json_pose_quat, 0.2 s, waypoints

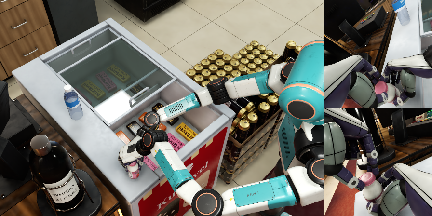R 628 -23 348, -14 83 -54, 99 16 0, 35, tips 16 19 122, 21 70 123, 5 69 123, -12 63 119, -28 65 108. L 629 -24 408, -1 1 -100, -100 3 1, 24, tips 15 -23 122, 25 -60 122, 6 -64 123, -8 -28 64, -17 -32 57. Camera 466 677 1683, 3 -61 -79, -100 -4 -1
{"right": {"position": [0.628, -0.023, 0.348], "rotation": [0.366, -0.567, -0.670, -0.311], "gripper": 0.035, "thumb": [0.016, 0.019, 0.122], "index": [0.021, 0.070, 0.123], "middle": [0.005, 0.069, 0.123], "ring": [-0.012, 0.063, 0.119], "little": [-0.028, 0.065, 0.108]}, "left": {"position": [0.629, -0.024, 0.408], "rotation": [0.000, 0.695, -0.719, -0.005], "gripper": 0.024, "thumb": [0.015, -0.023, 0.122], "index": [0.025, -0.060, 0.122], "middle": [0.006, -0.064, 0.123], "ring": [-0.008, -0.028, 0.064], "little": [-0.017, -0.032, 0.057]}}

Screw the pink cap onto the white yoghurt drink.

{"right": {"position": [0.628, -0.023, 0.346], "rotation": [0.367, -0.567, -0.669, -0.310], "gripper": 0.020, "thumb": [0.016, 0.042, 0.116], "index": [0.021, 0.055, 0.119], "middle": [0.004, 0.063, 0.121], "ring": [-0.012, 0.061, 0.118]}, "left": {"position": [0.628, -0.027, 0.407], "rotation": [0.002, 0.541, -0.841, -0.002], "gripper": 0.009, "thumb": [0.018, -0.053, 0.110], "index": [0.022, -0.046, 0.118], "middle": [0.005, -0.049, 0.116], "ring": [-0.008, -0.028, 0.063], "little": [-0.016, -0.031, 0.058]}}
